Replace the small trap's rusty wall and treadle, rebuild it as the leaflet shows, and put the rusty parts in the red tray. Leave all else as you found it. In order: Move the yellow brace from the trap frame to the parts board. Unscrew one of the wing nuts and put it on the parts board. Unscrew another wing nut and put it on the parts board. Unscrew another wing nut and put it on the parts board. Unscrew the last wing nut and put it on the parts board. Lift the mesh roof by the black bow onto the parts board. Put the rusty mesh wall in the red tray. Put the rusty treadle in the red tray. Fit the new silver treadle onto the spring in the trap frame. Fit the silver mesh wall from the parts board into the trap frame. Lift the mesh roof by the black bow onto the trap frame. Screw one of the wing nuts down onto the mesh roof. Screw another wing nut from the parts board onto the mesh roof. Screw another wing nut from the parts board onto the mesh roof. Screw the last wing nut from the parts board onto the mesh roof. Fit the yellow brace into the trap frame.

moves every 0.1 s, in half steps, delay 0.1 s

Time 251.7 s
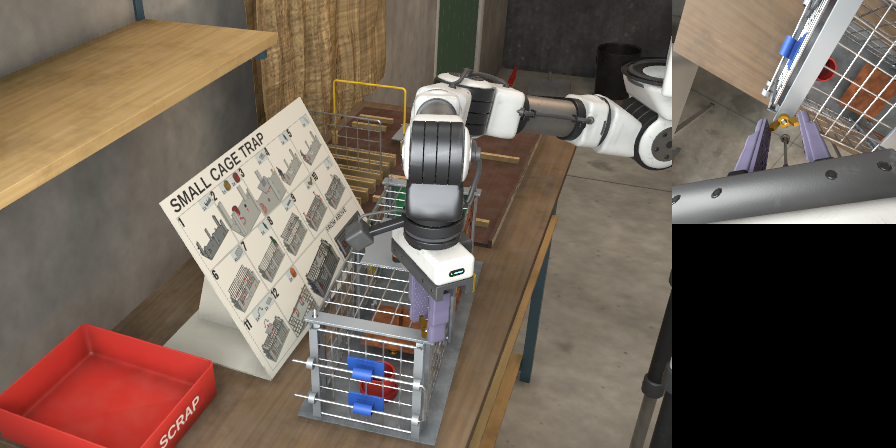C531 R524644423500600500463500593041e544607509

hold
R500500500500512500500
R500500500500536500500
R500502500500564500500
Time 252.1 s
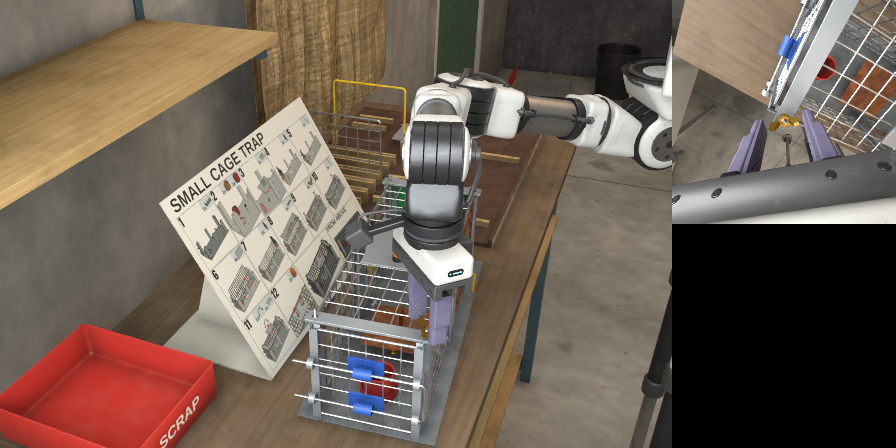C531 R524644423500600500468500595043e544607509

R500502500500588500500
R500500500500602500500
R500498500500608500500
R500498500500610500500
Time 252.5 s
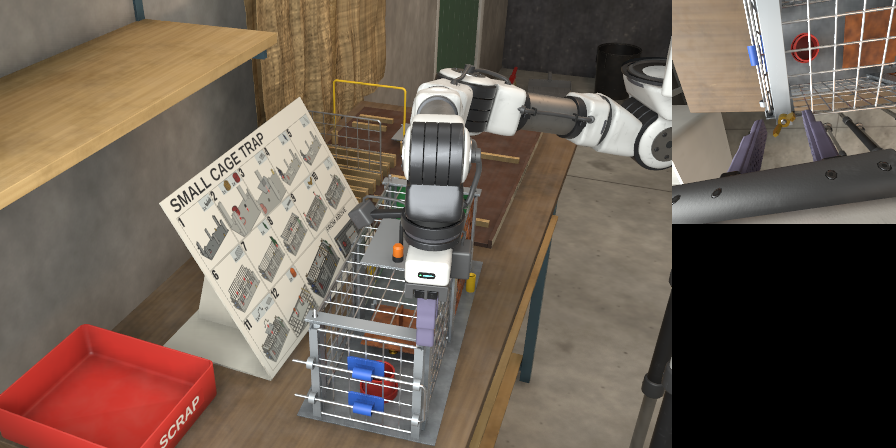C531 R524645423500600500530500595043e545605509

R500500500500610500500
R500500500498610500500
R500500500500610500500
R500500500500610500500
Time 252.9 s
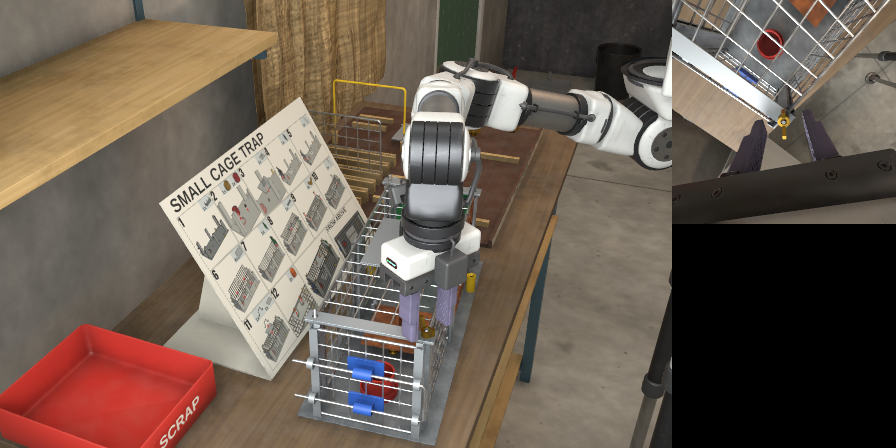C531 R524645423500600500588500547043e545603509

R502500500500608500500
R500500502500608500500
R500500500500610500500
R500500498500610500500
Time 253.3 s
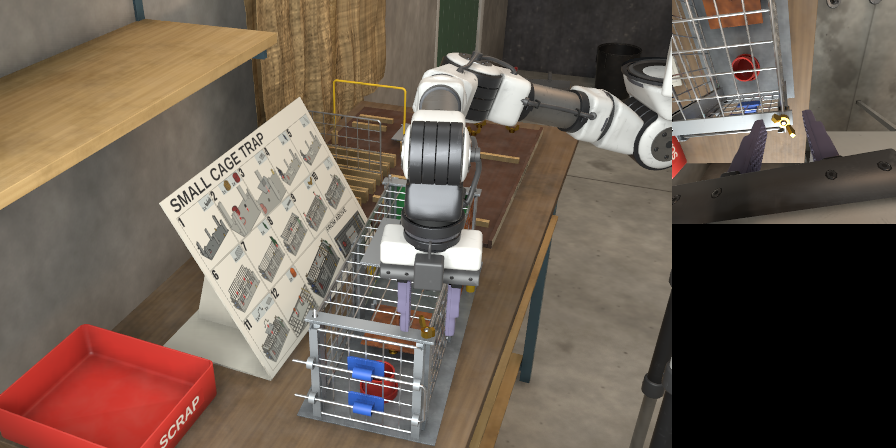C531 R524645423500600500596500472043e546600510

R500500500500610500500
R500500500500598500500
R500500500500580500500
R500498500500554500500
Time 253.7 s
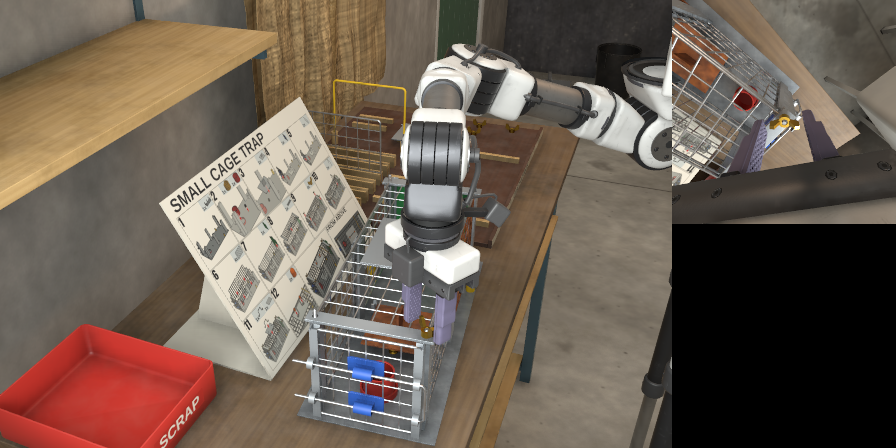C531 R524645423500600500553500415043e547597510

R500498500500526500500
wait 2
R500502500500500500460
R500500500500500500460
R500500500500500500460
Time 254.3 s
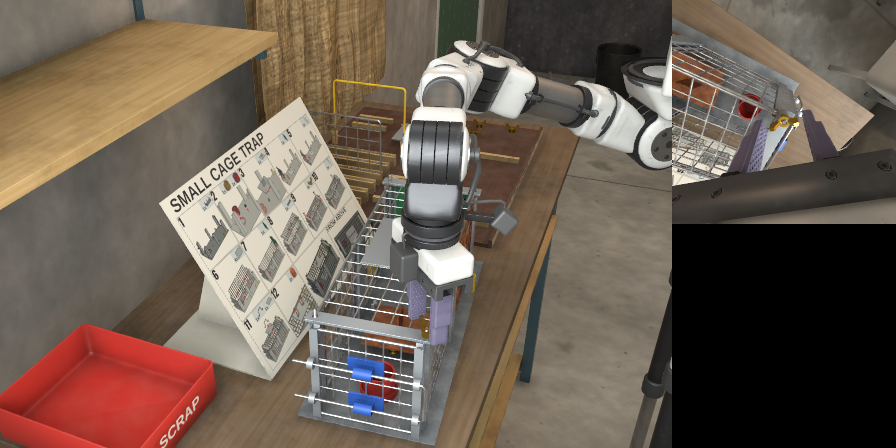C531 R524645423500600500537500407043e547596510

R500500500
hold
R500500500500498500468
R500500500500496500500
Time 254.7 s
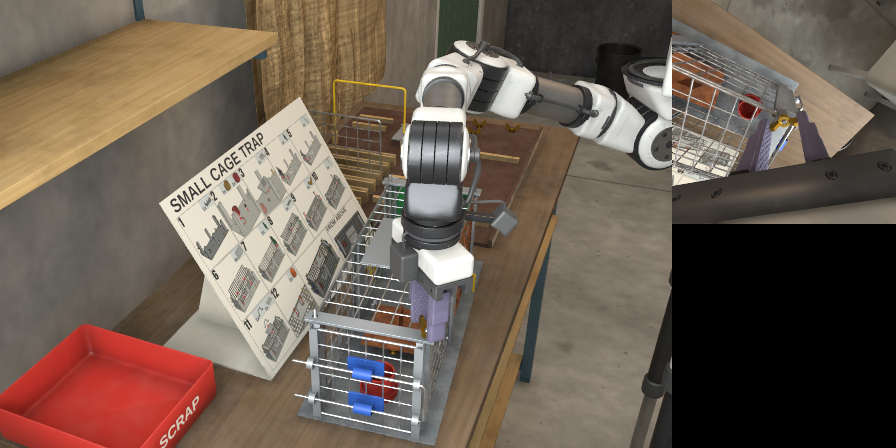C531 R524644423500600500537500407031e547596510

R500500500500476500500
R500500500500452500500
R500500500500422500500
R500500500500402500500
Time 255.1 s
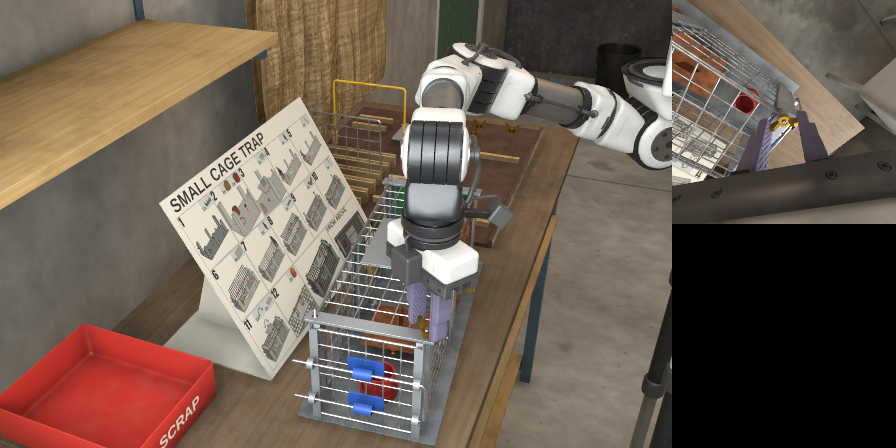C531 R524644423500600500557500418031e547597510

R500500500500392500500
R500500500500392500500
R500500500500392500500
R500500500500390500500
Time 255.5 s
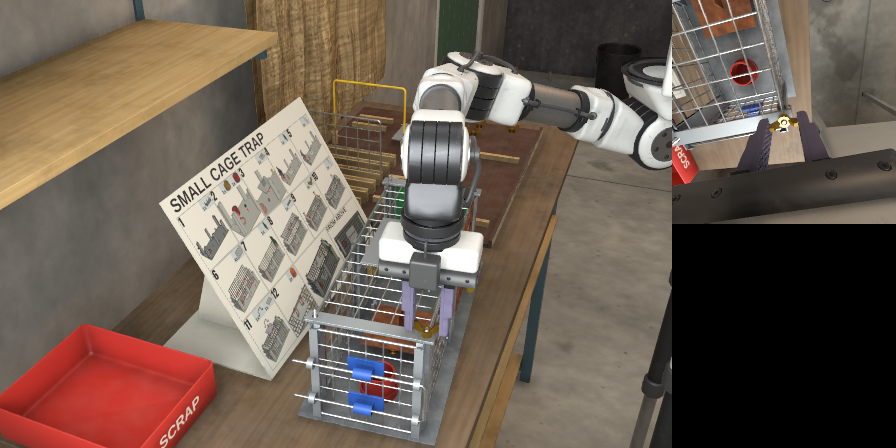C531 R524644423500600500598500479031e546600510

R500500500500390500500
R500500500500390500500
R500500500500390500500
R502500498500390500500
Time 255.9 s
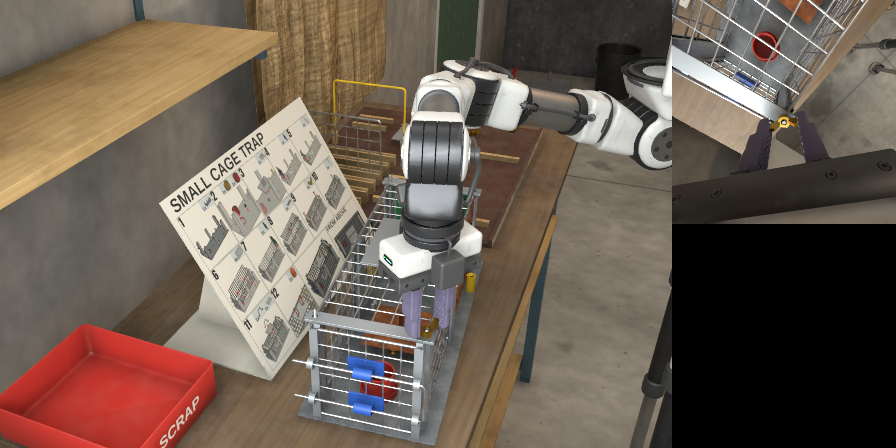C531 R524644423500600500584500554031e545602509

R502500498500390500500
R502500498500390500500
R502500500500390500500
R502500500500394500500
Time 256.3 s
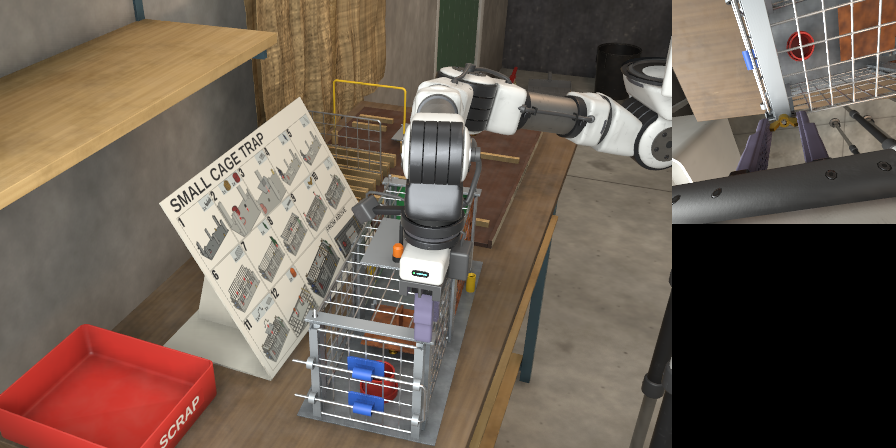C531 R524644423500600500522500598031e545605509

R502500500500410498500
R502500500500430498500
R502500500500460500500
hold
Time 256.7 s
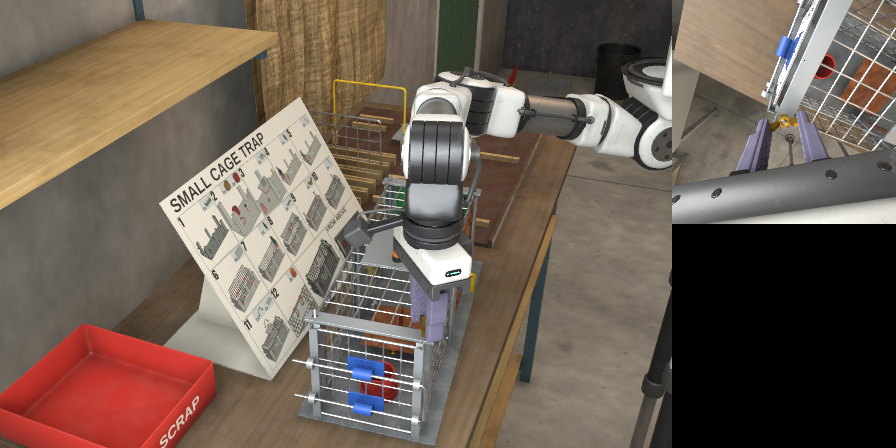C531 R524644423500600500465500594031e544606509

hold
hold
R502500500500500500514
R502500500500500500512
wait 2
R500500500
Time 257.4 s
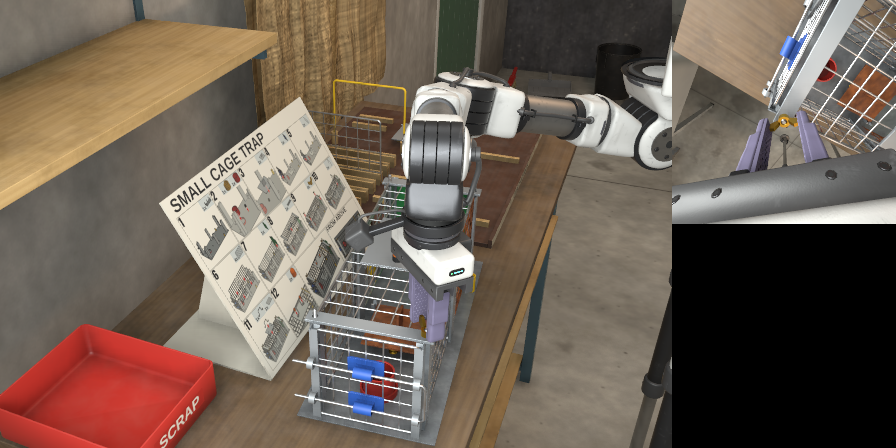C531 R524644423500600500462500592036e544606509

hold
R498500500500514500500
R500500500500536500500
R500500500500564500500
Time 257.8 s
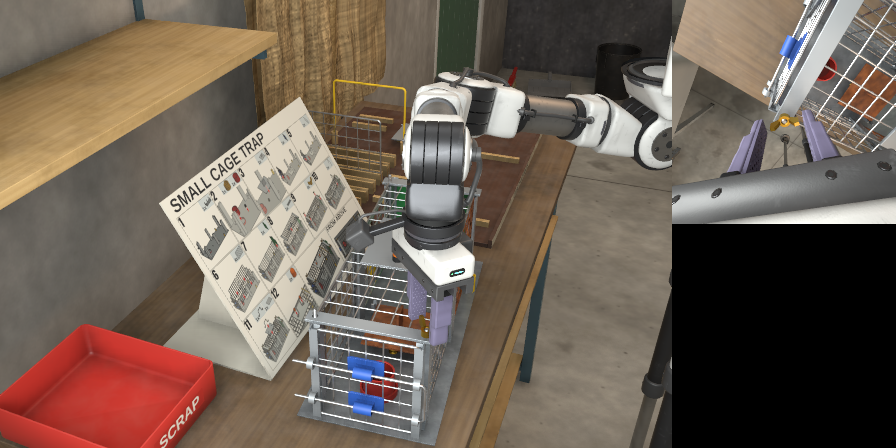C531 R524644423500600500465500594043e544606509

R500500500500588500500
R500500500500604500500
R500500500500610500500
R498500500500610500500
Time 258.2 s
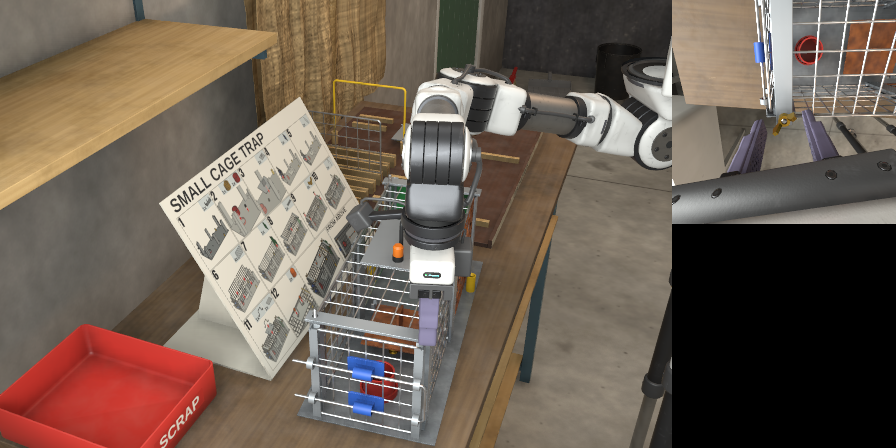C531 R524644423500600500521500598043e545605509

R500500500498610500500e500496502
R500500500498610500500
R500500500500610500500
R500500500500608500500
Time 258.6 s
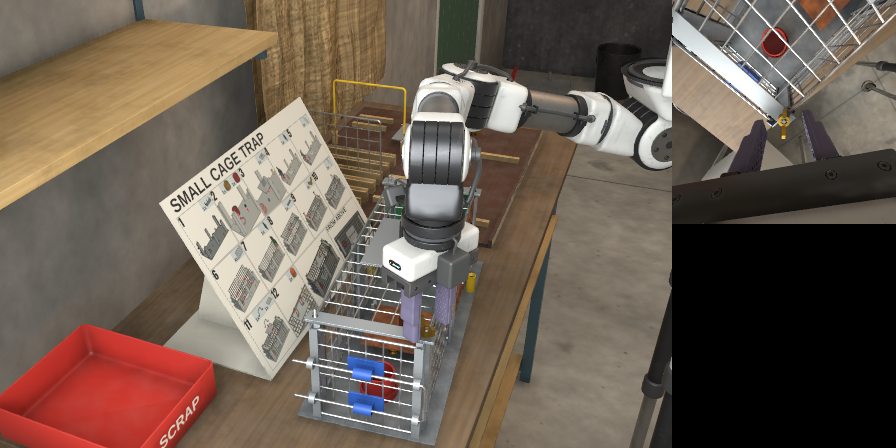C531 R524645423500600500584500555043e545603509

R502500500500608500500
R500500500500610500500
R500498500500610500500
R500500500500610500500
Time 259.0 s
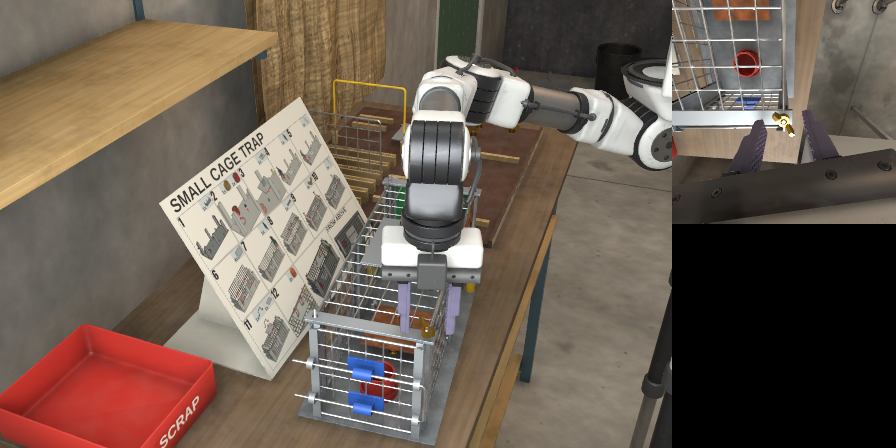C531 R524644423500600500598500481043e546601510

R500500500500610500500
R500500500500598500500
R500500500500580500500
R500500500500554500500
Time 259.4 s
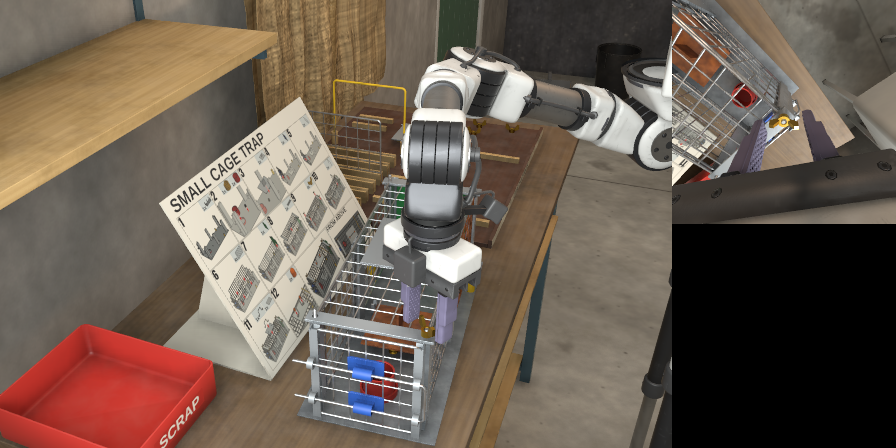C531 R524644423500600500559500419043e547598510

hold
R500500500500506500500
R500500500
hold
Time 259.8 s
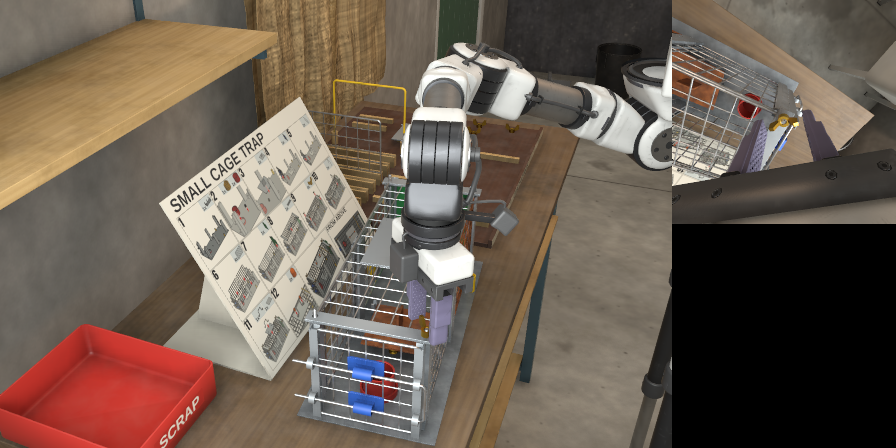C531 R524644423500600500537500407043e547597510

R500500500500500500460
R500500500500500500460
R500500500500500500460
hold
R500500500500500500468
hold
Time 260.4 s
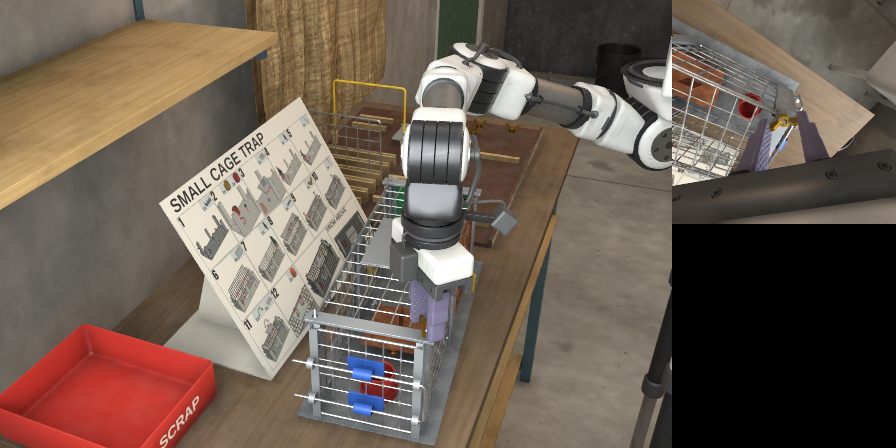C531 R524644423500600500537500407031e547597510

R500500500500486500500
R500500500500464500500
R500500500500436500500
R500500500500412500500
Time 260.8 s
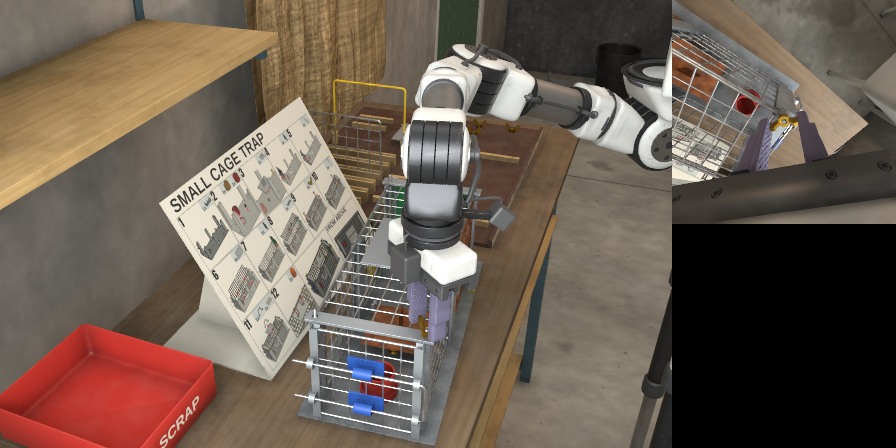C531 R524644423500600500552500415031e547597510

R500500500500396500500
R500500500500392500500
R500500500500390500500
R500500500500390500500
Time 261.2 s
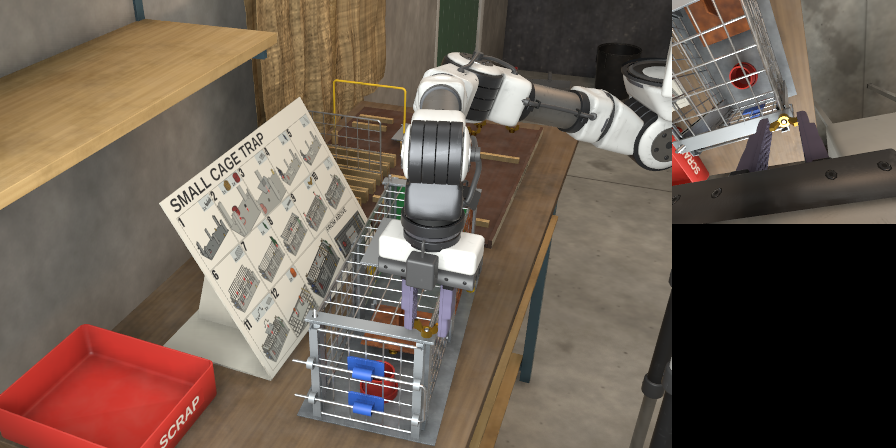C531 R524644423500600500595500470031e546600510

R500500500500390500500
R500500500500390500500
R500500500500390500500
R500500500500392500500
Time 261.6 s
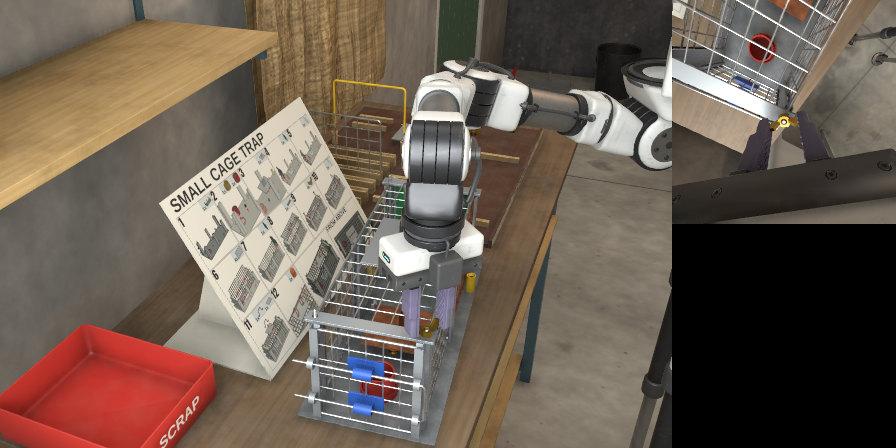C531 R524644423500600500589500546031e545603509

R500500500500392500500
R500500500500390500500
R500500500500390500500
R500500500500390500500
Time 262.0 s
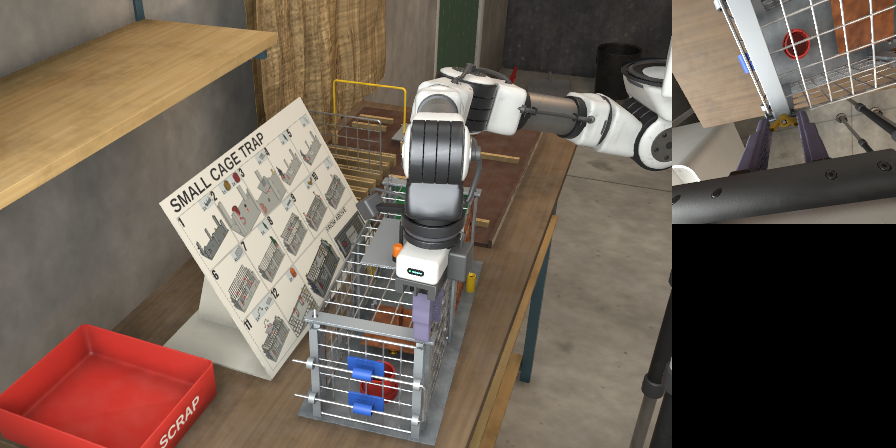C531 R524644423500600500531500595031e545605509

R500500500500400500500
R500500500500418500500
R500500500500446500500
hold
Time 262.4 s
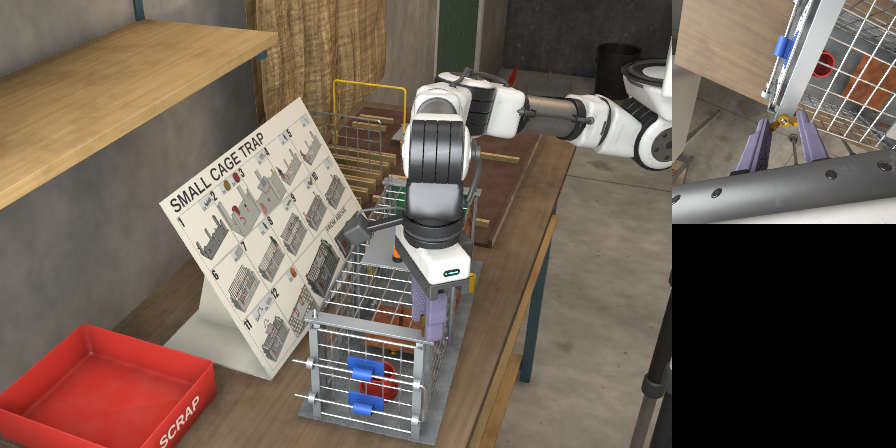C531 R524644423500600500468500595031e544606509

R500500500500494500500
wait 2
R500500500500500500514
R500500500500500500512
hold
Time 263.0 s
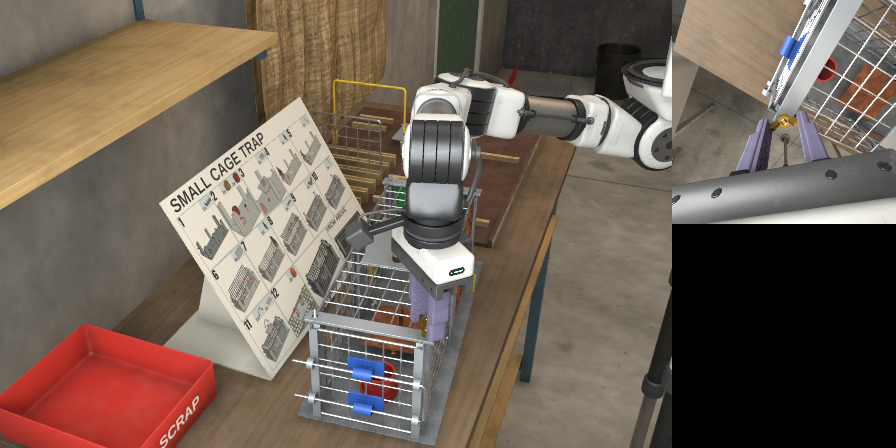C531 R524644423500600500462500593031e544607509

hold
hold
hold
R500500500500512500500
R500502500500536500500
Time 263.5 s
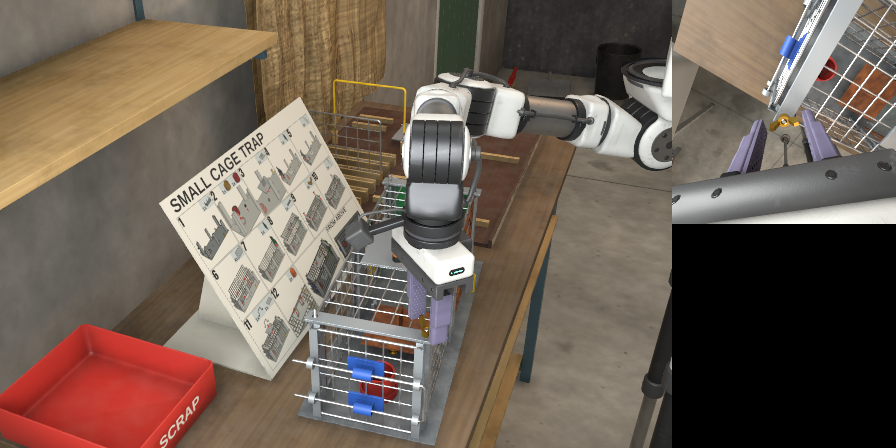C531 R524644423500600500463500593043e544607509

R500502500500564500500
R500500502500588500500
R500498502500602500500
R502498500500608500500
